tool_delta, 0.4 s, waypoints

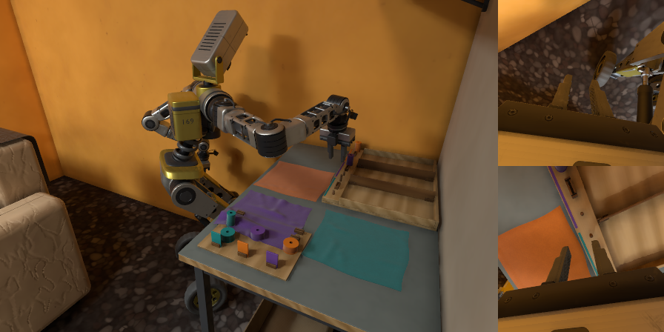R 319 459 1019, 16 97 20, 77 0 -64, 36. L -275 811 1540, -13 99 10, 43 15 -89, 30. Base. Camera 1321, 0 44 90, 100 1 0

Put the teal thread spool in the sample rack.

R498501499500500500500 L501500500 B500500402
